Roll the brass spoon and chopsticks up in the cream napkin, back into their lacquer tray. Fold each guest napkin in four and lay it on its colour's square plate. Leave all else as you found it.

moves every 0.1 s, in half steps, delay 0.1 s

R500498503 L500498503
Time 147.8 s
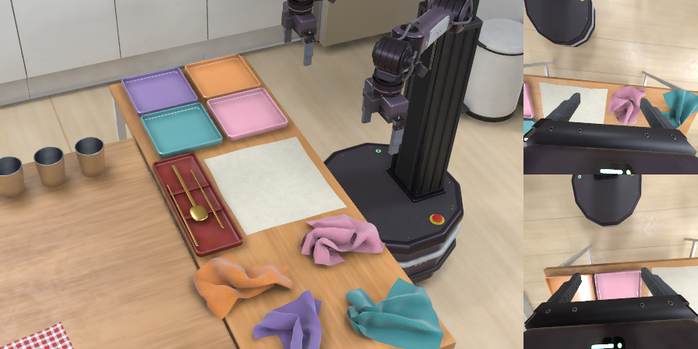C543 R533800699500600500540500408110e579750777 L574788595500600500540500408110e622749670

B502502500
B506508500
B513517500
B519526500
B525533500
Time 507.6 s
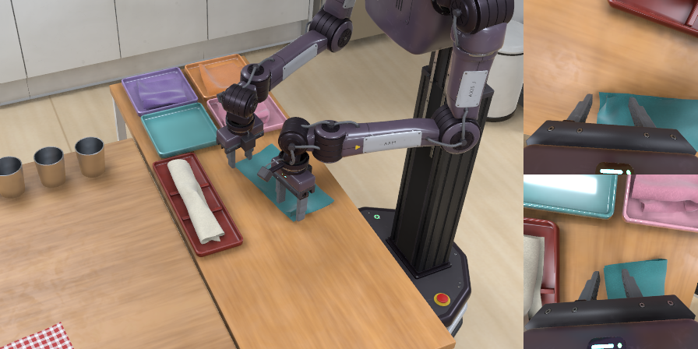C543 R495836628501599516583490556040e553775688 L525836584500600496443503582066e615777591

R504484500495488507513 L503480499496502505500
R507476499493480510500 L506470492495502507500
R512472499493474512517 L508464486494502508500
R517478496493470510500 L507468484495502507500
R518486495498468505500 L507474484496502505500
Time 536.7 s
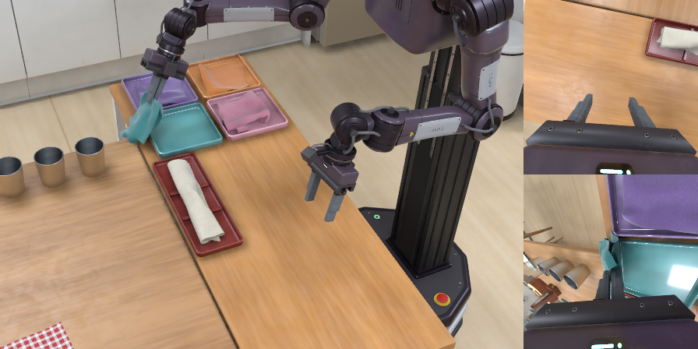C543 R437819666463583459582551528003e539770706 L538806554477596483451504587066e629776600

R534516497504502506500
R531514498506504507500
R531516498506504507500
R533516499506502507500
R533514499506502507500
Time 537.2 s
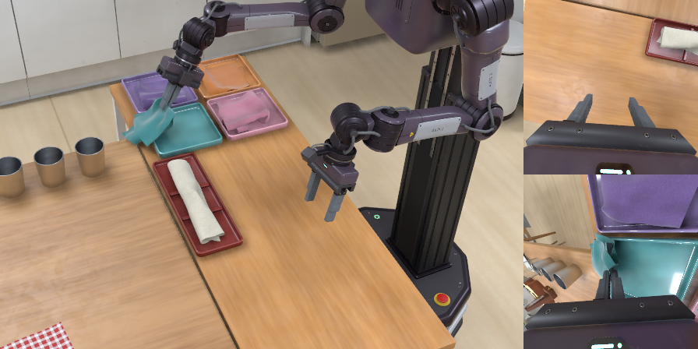C543 R446824666457583464579554529003e552774709 L538806554477596483451504587066e629776600

R533514499503502508500
R533516499503502508500
R533516499506502507500
R532514501506504507500
R532514501506504507500
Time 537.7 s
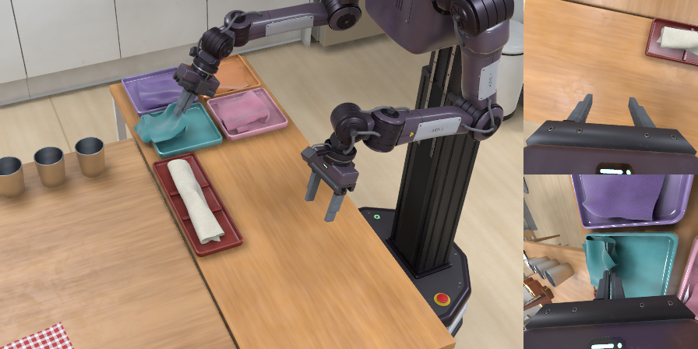C543 R454828665451581469576557530003e563775715 L538806554477596483451504587066e629776600

R533516499506502507500
R533514499506502507500
R532512501506504507500e531496514
R528510501504502506500
R520508500
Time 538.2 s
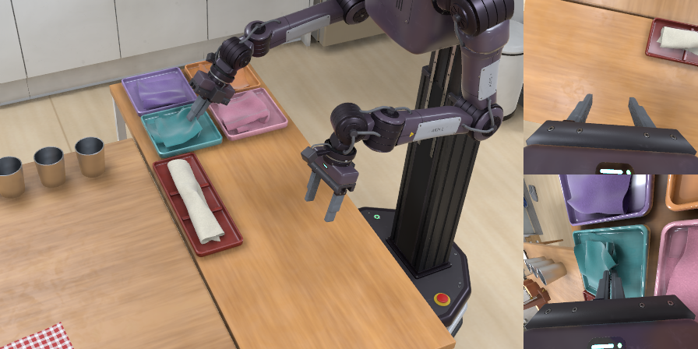C543 R462832666446580474574560531003e572773720 L538806554477596483451504587066e629776600

R511504500501500503500
hold
hold
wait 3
R499498502
hold
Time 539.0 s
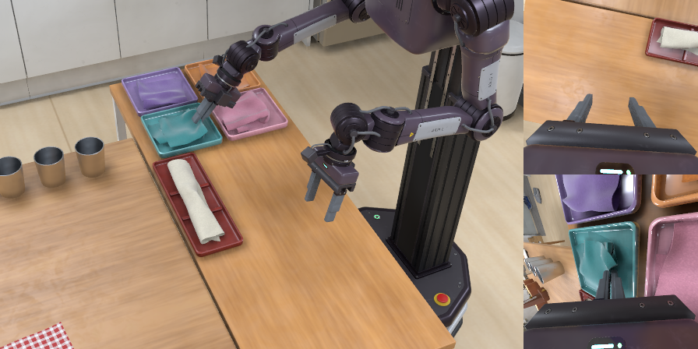C543 R465834666443579476572562531003e574773721 L538806554477596483451504587066e628776600

hold
hold
R495488496503502499500
R488474493503502497500
R481462488505502493500
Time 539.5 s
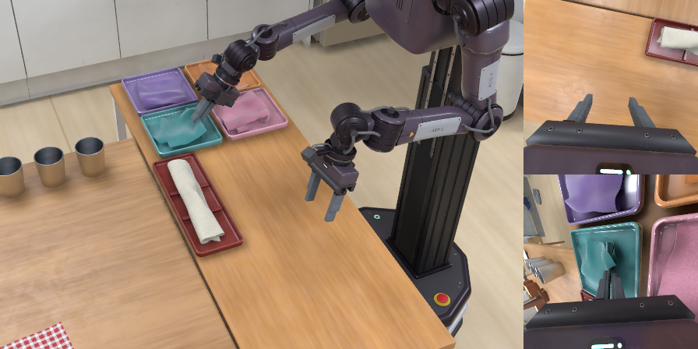C543 R464832665444579477573561531003e573773721 L538806554477596483451504587066e628776600

R480456485508502492500
R482450481507502494500
R487450475507500494500
R493450471505500493500
R499454467505500493500
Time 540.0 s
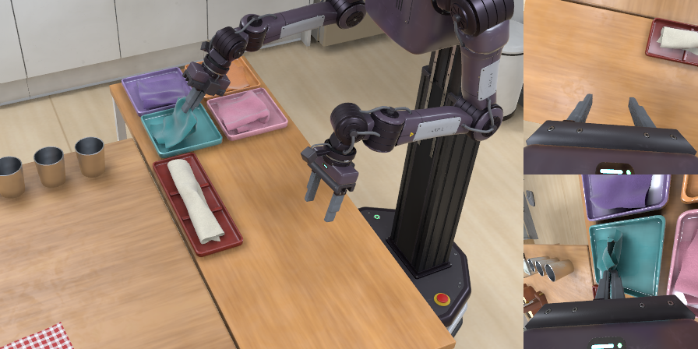C543 R459820660448584483577554534003e566775716 L538806554477596483451504587066e628776600

R503454464505502493500
R504456465505502493500
R509460465505500493500
R515464461505500493500
R524472456
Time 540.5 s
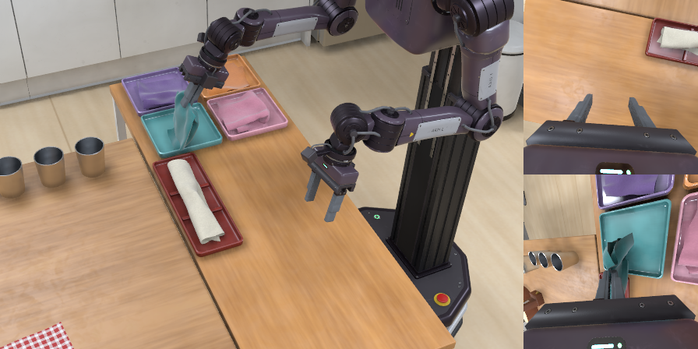C543 R460808650454588487580547536003e559776709 L538806554477596483451504587066e629776600

R531480455501500498500
R534488456501500498500
R534490456501500498500
R537490455501500498500
R539490456501500498500
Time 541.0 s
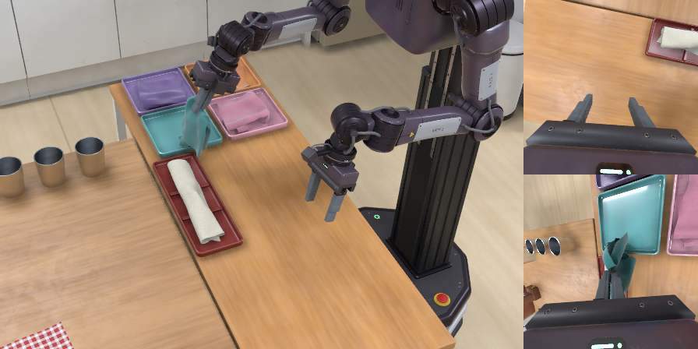C543 R469804637456589489581545537003e554775708 L538806554477596483451504587066e629776600

R541494457501500498500
R541500461
R543508466
R543516471499500502500
R545522476498500504500
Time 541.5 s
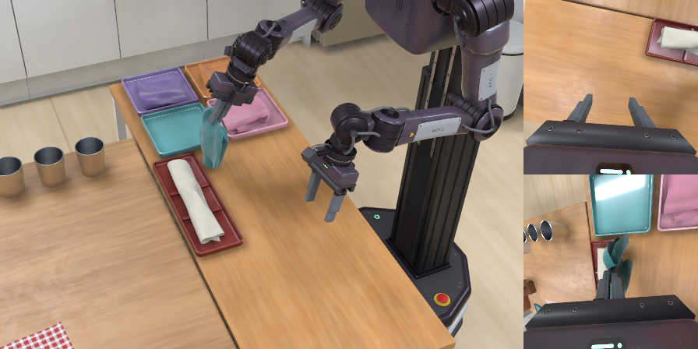C543 R480805626456589489582544537003e549773708 L538806554477596483451504587066e629776600

R547526483
R548530486497500503500
R546530490496498505500
R546530494498498505500
R546534499498500505500
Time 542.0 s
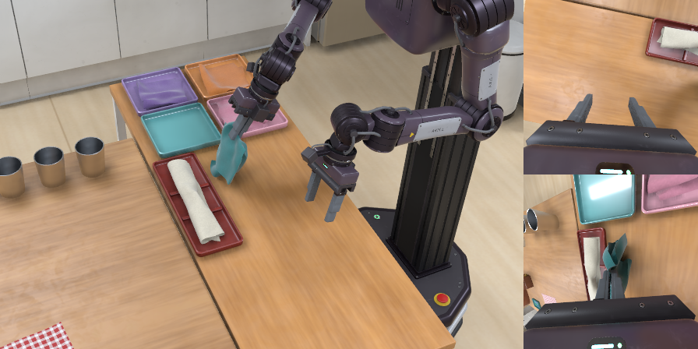C543 R492813622453587487580548536003e543770716 L538806554477596483451504587066e629776600

R545534502498500505500
R546534505498500505500
R547534503498500505500
R547532503498500505500
R549530504497498503500
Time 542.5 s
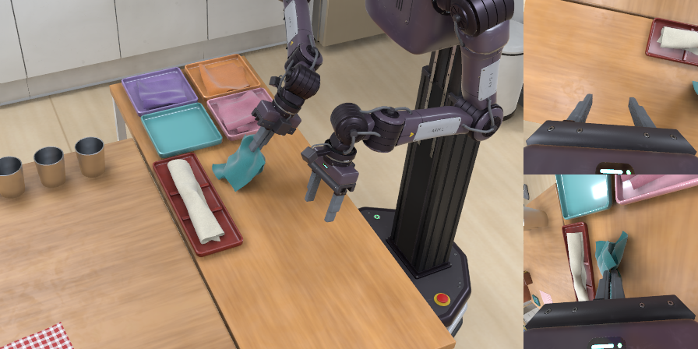C543 R504822623448584486577554535003e531762719 L538806554477596483451504587066e629776600

R550530506497498503500
R550530506497498503500e475488478
R548530506496500505500e478490471
R550530505496500505500
R549526504497498503500
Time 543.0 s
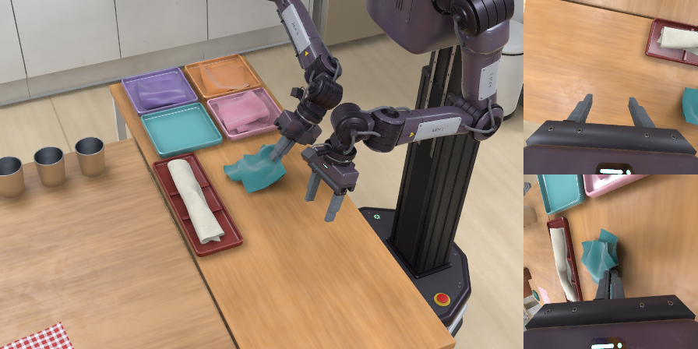C543 R517831624445581482575558533003e522757714 L538806554477596483451504587066e629776600

R540522504497498503500
R529514504
R516506503
hold
hold
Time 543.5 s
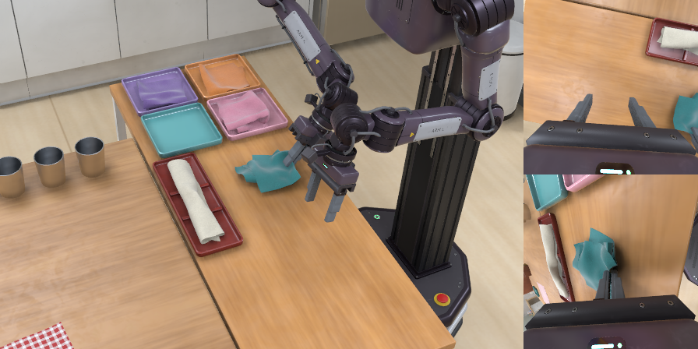C543 R525835625444580480573560533003e518756706 L538806554477596483451504587066e629775600

hold
hold
hold
R501500503
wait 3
R502498501497500501521
R504496502
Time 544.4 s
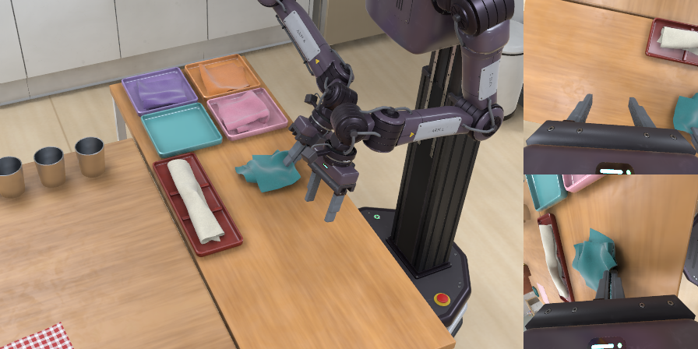C543 R525835625444580480573560533003e518756706 L538806554477596483451504587066e629775600

R504494502500500500500
R504494502
R505496502
R509496504
R518492508
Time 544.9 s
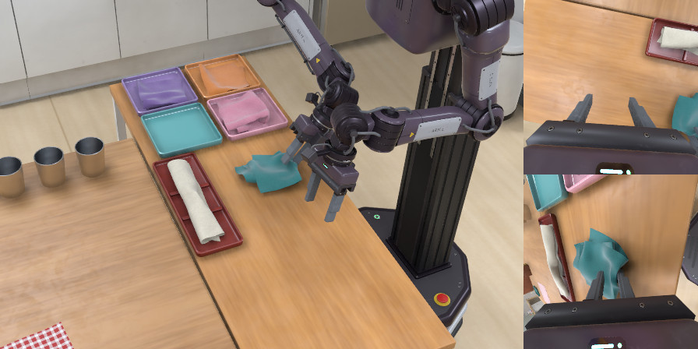C543 R525835625444580480573560533024e518756706 L538806554477596483451504587066e629775600

R523486512500500500510
R519470517502502496500
R508456521505506489514
R494456519507510484500
R481464518508510482500
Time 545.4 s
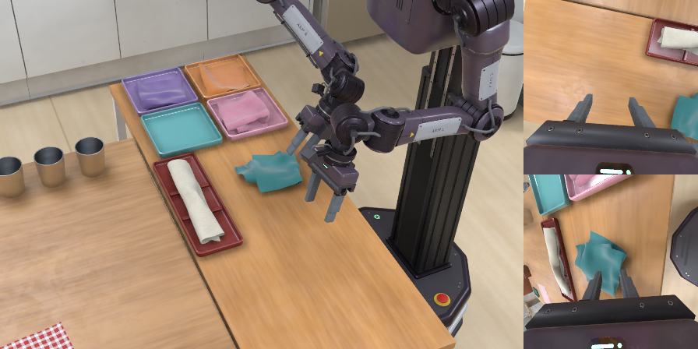C543 R529828628447583482576556532038e516753708 L538806554477596483451504587066e629775600

R470478518506510481500
R465490515506510481500
R460494515506512481500
R455494518504512480500
R457498518505514478500
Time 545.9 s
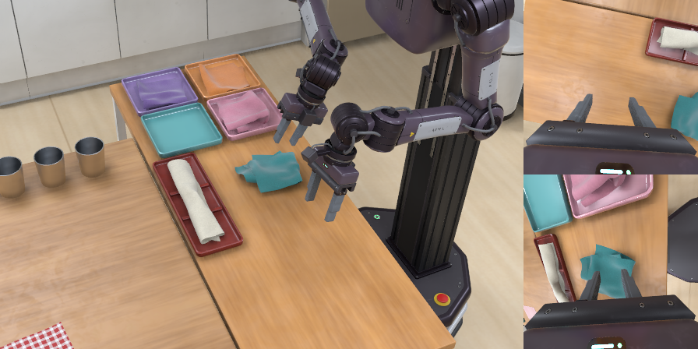C543 R521823633462592493588538527038e541766725 L538806554477596483451504587066e629775600

R462508516503516477500
R468520512501518478500
R475528513501520478500
R476532509501520478500
R479532508499520478500
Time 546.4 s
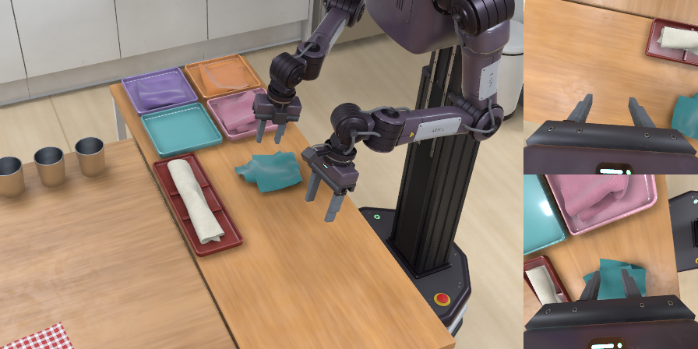C543 R512827637483599499598517514038e566775714 L538806554477596483451504587066e629775600

R483530508500516480500
R489522506499512487500
R492512503499508493500
R497504501499504497500
hold
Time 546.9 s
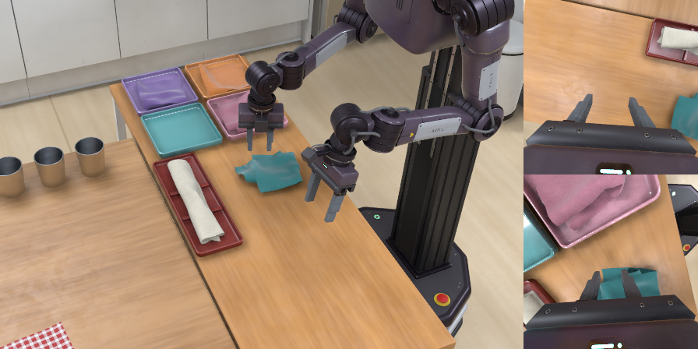C543 R507834638499600500600501501038e572777701 L538806554477596483451504587066e629775600

hold
hold
R499506502
R498516504
R498518504
R498514504
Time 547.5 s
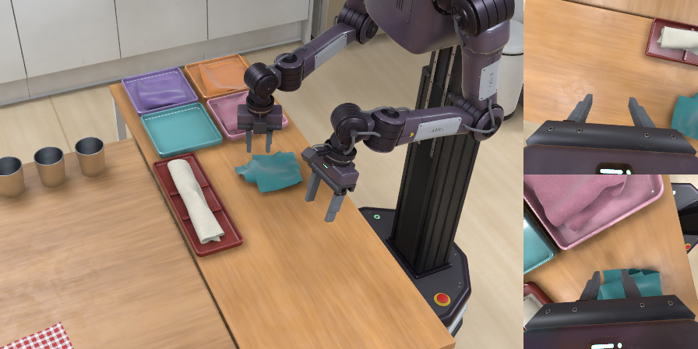C543 R507836639500600500600500500038e572777700 L538806554477596483451504587066e629775600

R499508502
hold
hold
hold
R501502503
R501504503
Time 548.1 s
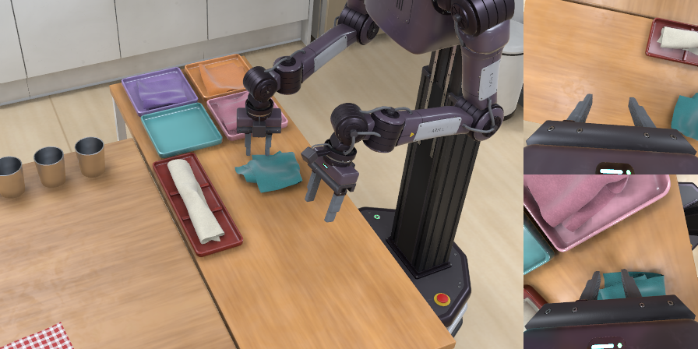C543 R507838639499600499600501500038e573777700 L538806554477596483451504587066e629775600

R502504501
R502504501
R502504501500500500496
R502504501
R502506501
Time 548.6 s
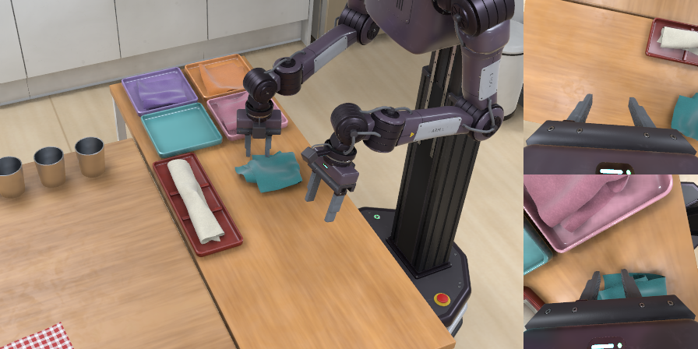C543 R507839639500600499600500500038e573777699 L538806554477596483451504587066e629775600

R503506503500500500506
R503504503
hold
R501504503502500501494
hold
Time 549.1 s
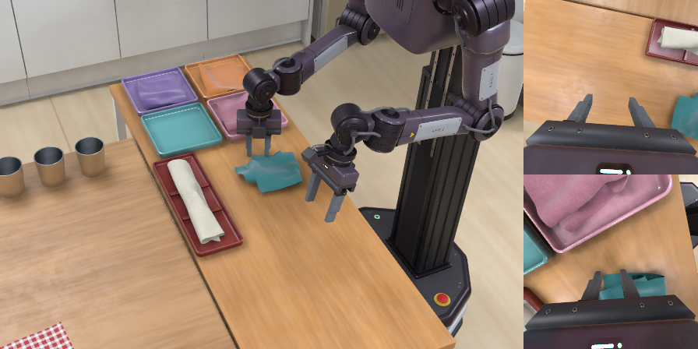C543 R507839639500600499600500500034e573777699 L538806554477596483451504587066e629775600

hold
R503504503499500502500
hold
R501504503
R501504503500500500496
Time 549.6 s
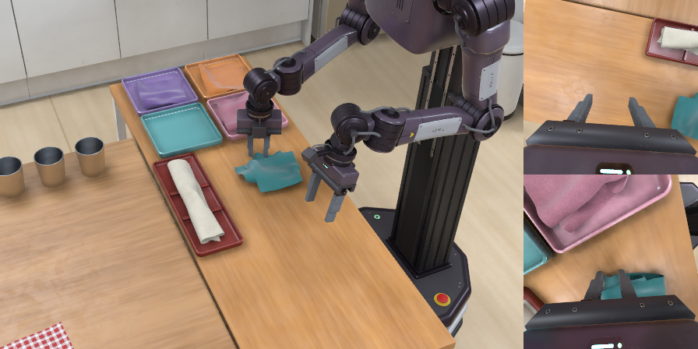C543 R507839639500600499600500500028e573777699 L538806554477596483451504587066e629775600

R503504503
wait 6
R503506503
hold
hold
R502504505
R502504505502500501495
hold
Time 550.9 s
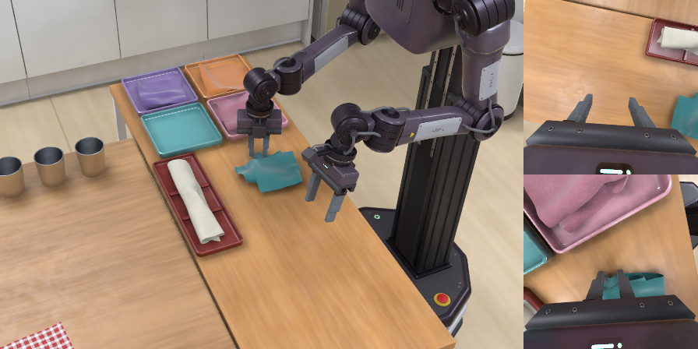C543 R507839639500600499600500500024e574777699 L538806554477596483451504587066e629775600

hold
hold
R503506503
hold
hold
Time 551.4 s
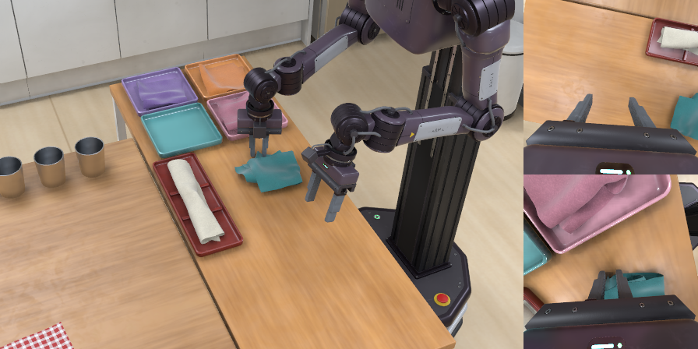C543 R507839639500600499600500500019e573777700 L538806554477596483451504587066e629775600

R503504503
R503504503500500500495
R502504505
hold
hold
R503506503500500500496
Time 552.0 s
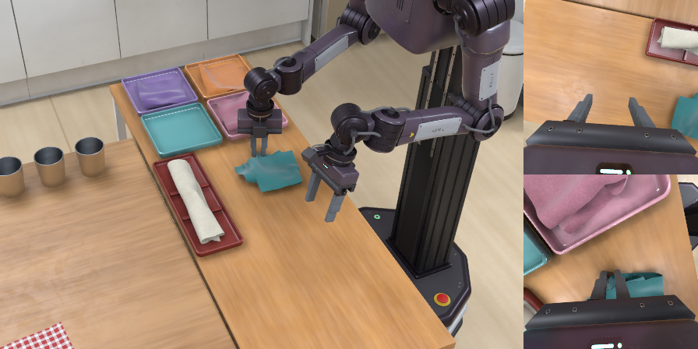C543 R507839639500600499600500500014e574777700 L538806554477596483451504587066e629775600

hold
R503504503502500501497
hold
R500504504500500500495
R502504505
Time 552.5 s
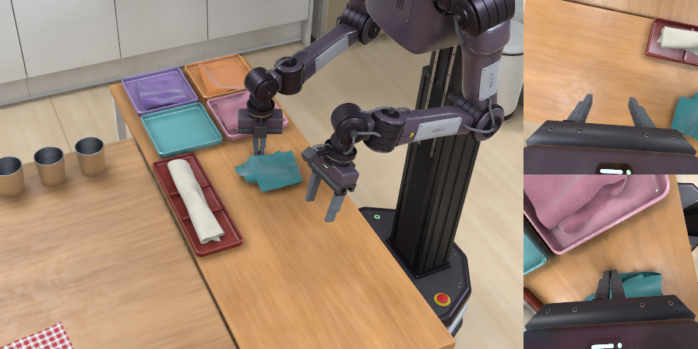C543 R507839640500600499600500501004e574777700 L538806554477596483451504587066e629775600

hold
hold
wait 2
R504486502
R505464498503496499500
R506440492502494501500
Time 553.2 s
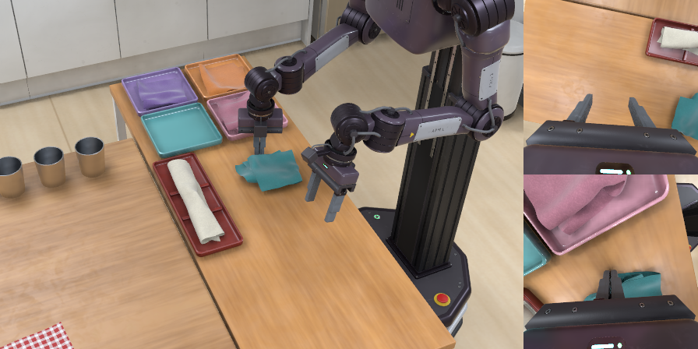C543 R508838640500600499600500501002e574777700 L538806554477596483451504587066e629775600

R505428489502492501500
R500436489504482506500
R497452492506472511500
R496458494506468516500
R497458492506468516500
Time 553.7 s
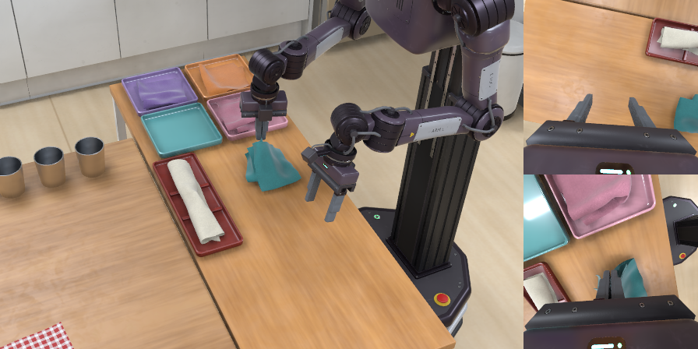C543 R508822637495600503599505515002e567776706 L538806554477596483451504587066e629775600

R497456492506468516500
R496452489506468516500
R496452489508468517500
R496452489507468518500
R496452489506468516500
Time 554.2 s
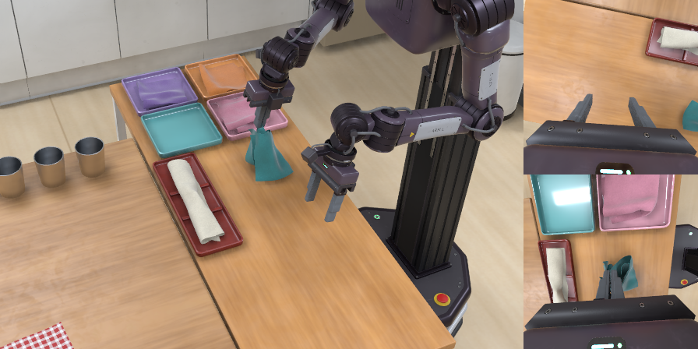C543 R506810634478597505587518545002e555774712 L538806554477596483451504587066e629775600

R496450489506468516500
R496452489508468517500
R495456491510470517500
R494458493510470517500
R494460493512470518500
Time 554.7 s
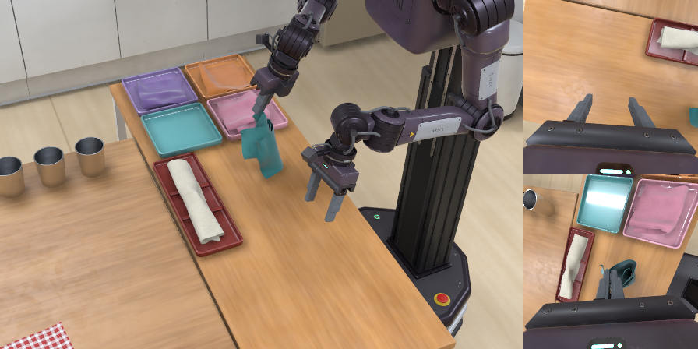C543 R505797632461592503566526570002e545771715 L538806554477596483451504587066e629775600

R494462493514472519500
R494462493514472519500
R493462495514472519500
R494462493512472518500
R496462494512470518500e463478505
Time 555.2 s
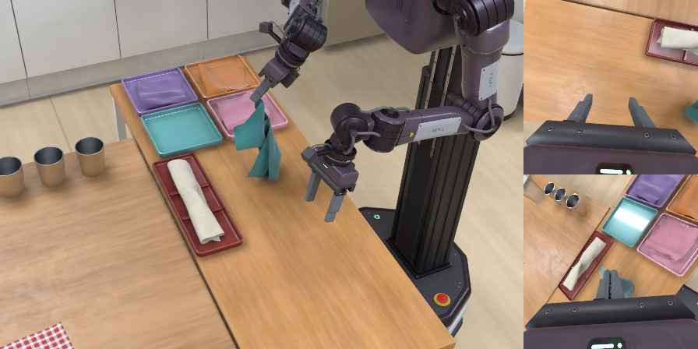C543 R503787629444583501539526588002e534766716 L538806554477596483451504587066e629775600

R495462496514470519500e464476506
R495464496514472519500
R496466494514472519500
R494466493514472519500
R494464493514472519500
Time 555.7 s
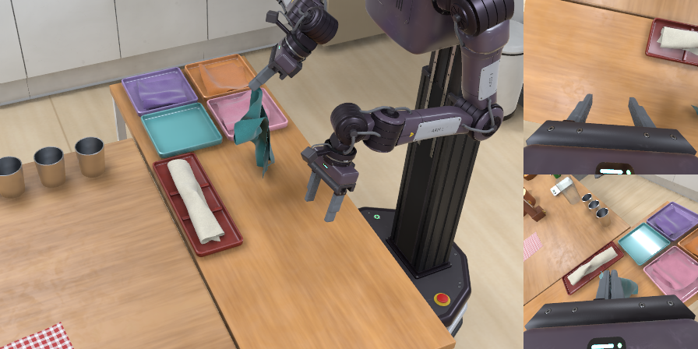C543 R501777628431572493509518598002e526760717 L538806554477596483451504587066e629775600

R496462494514472519500
R496462494515474520500
R496462494519478521500
R493460495520480524500
R495460496520480524500
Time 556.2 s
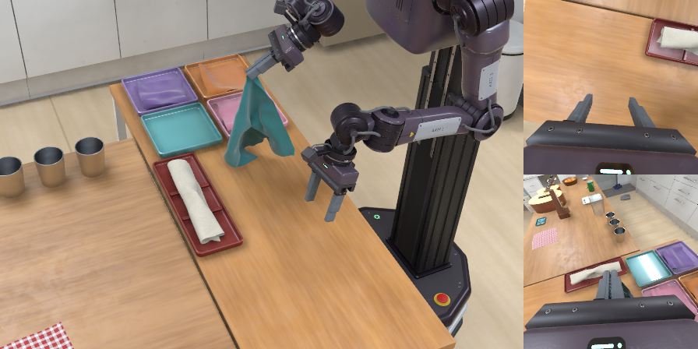C543 R499767626421560485483502598002e519754717 L538806554477596483451504587066e629775600

R495460496521480522500
R495462498521480522500
R496464498519480521500
R499472497516484518500
R499480497511490514500
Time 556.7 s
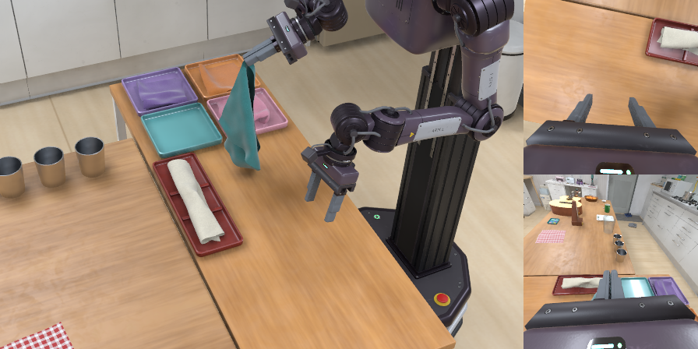C543 R497757625414546480468480593002e513748716 L538806554477596483451504587066e629775600

hold
R502496501
R502498501500498500500
hold
hold
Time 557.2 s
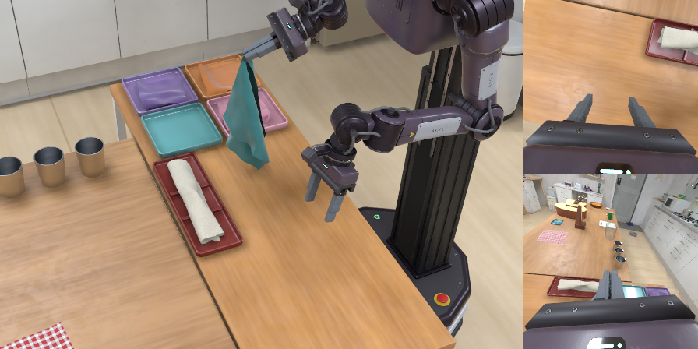C543 R497754624412541477463471589002e511746715 L538806554477596483451504587066e629775600

hold
hold
hold
hold
hold
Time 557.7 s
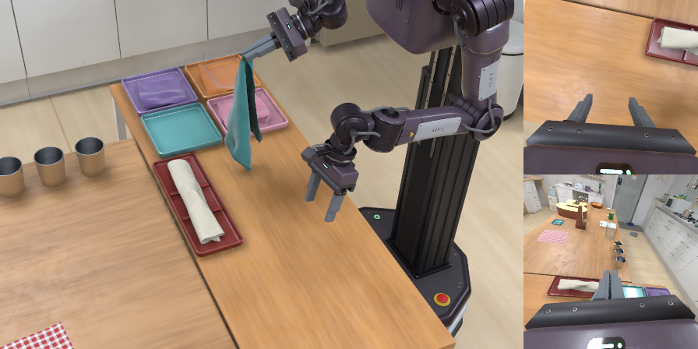C543 R497754624412541476463471588002e511746715 L538806554477596483451504587066e629775600

hold
hold
hold
hold
hold
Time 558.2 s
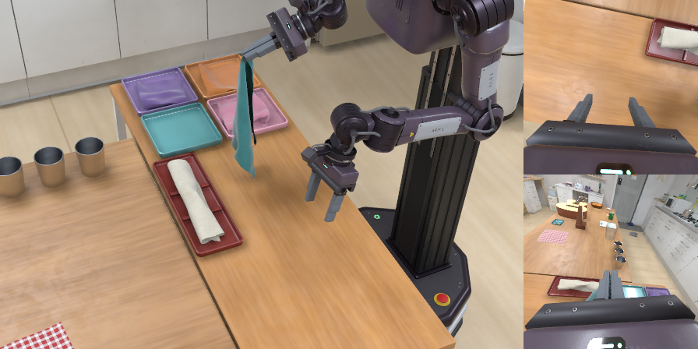C543 R497754624412541476463471588002e511746715 L538806554477596483451504587066e629775600

hold
hold
hold
hold
hold
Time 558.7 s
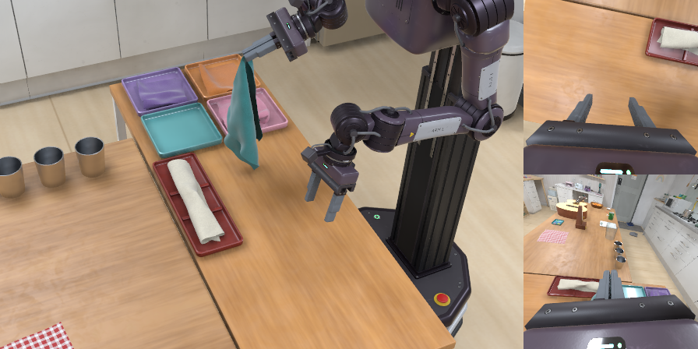C543 R497754624412541476463471588002e511746715 L538806554477596483451504587066e629775600

hold
hold
hold
hold
hold
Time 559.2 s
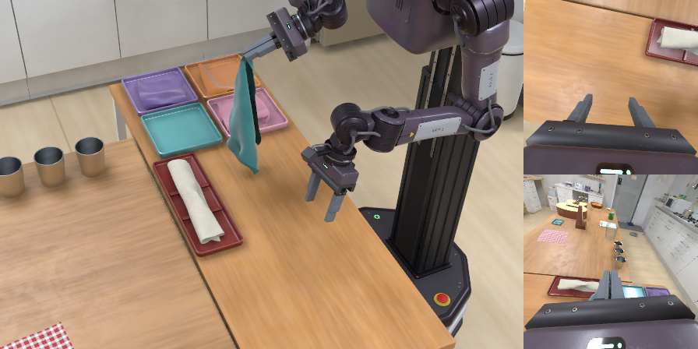C543 R497754624412541476463471588002e511746715 L538806554477596483451504587066e629775600

hold
hold
hold
hold
hold
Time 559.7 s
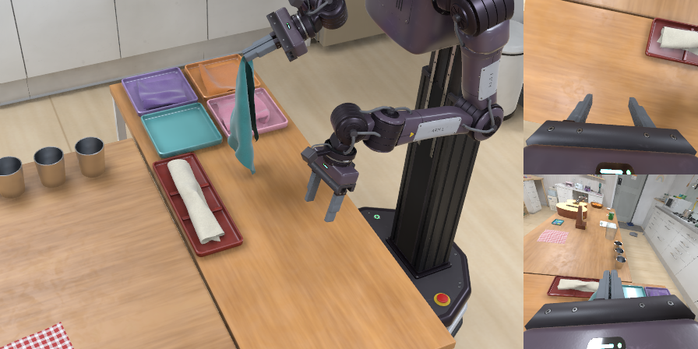C543 R497754624412541476463471588002e511746715 L538806554477596483451504587066e629775600

hold
hold
hold
hold
hold
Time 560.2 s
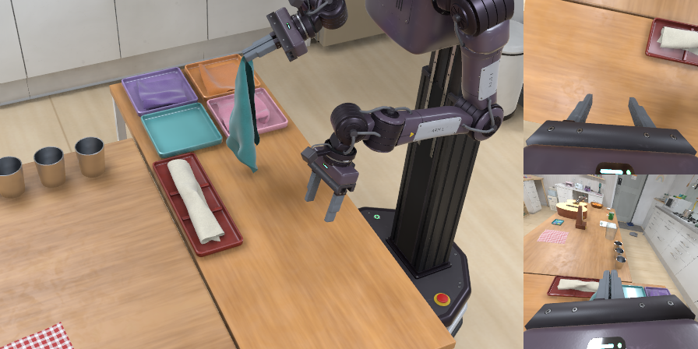C543 R497754624412541476463471588002e511746715 L538806554477596483451504587066e629775600

hold
hold
hold
hold
hold
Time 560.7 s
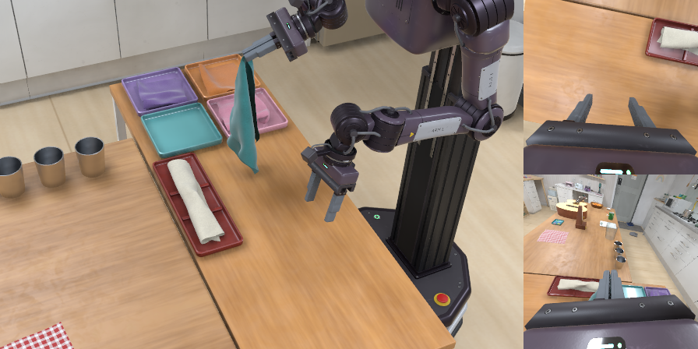C543 R497754624412541476463471588002e511746715 L538806554477596483451504587066e629775600

hold
hold
L500500500499500502500
L497500501500496504500
L495500502501492507500
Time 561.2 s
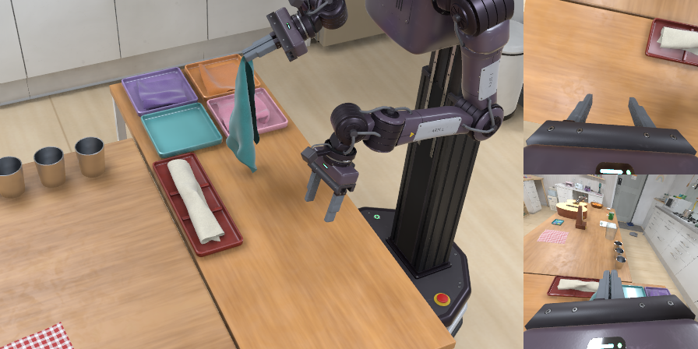C543 R497754624412541476463471588002e511746715 L537806554477596482451504587066e629775600

L490498502502486510500
L488498503503482512500
L483500504504478515500
L480500506506474520500
L477500507507472523500
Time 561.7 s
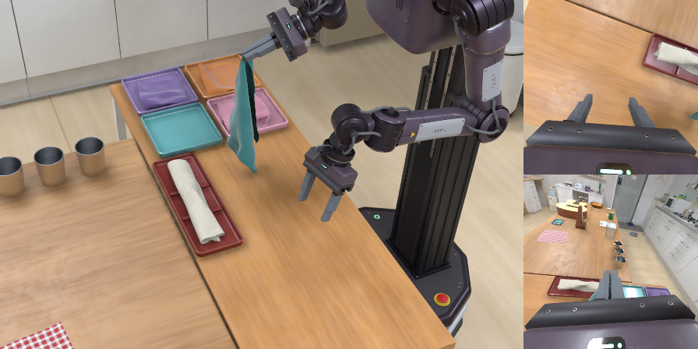C543 R497754624412541476463471588002e511746715 L534807555470594481439496579066e632775597

L476498509511468525500e517496477
L475498513515466526500e517496477
L473498517518464530500e521494477
L474498519523462532500e524492475
L474498524527462534500e525490474
